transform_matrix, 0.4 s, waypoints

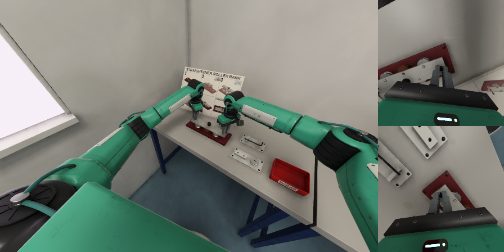R 681 27 60, -1 0 -100, -71 70 1, 8. L 740 233 61, 1 1 -100, 73 69 1, 8. Base. Camera 134 32 577, 68 27 -68, 37 -93 0
right matrix: -0.701 -0.713 -0.005 0.681 -0.713 0.701 0.002 0.027 0.002 0.005 -1.000 0.060; gripper: 0.008
left matrix: -0.688 0.726 0.009 0.740 0.726 0.688 0.007 0.233 -0.002 0.011 -1.000 0.061; gripper: 0.008
base: 0.000 0.000 0.000

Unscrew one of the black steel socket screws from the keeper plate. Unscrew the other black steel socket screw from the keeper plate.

right matrix: -0.701 -0.713 0.002 0.681 -0.713 0.701 0.004 0.027 -0.004 0.002 -1.000 0.060; gripper: 0.047
left matrix: -0.687 0.727 0.008 0.739 0.727 0.687 0.006 0.233 -0.002 0.010 -1.000 0.061; gripper: 0.036
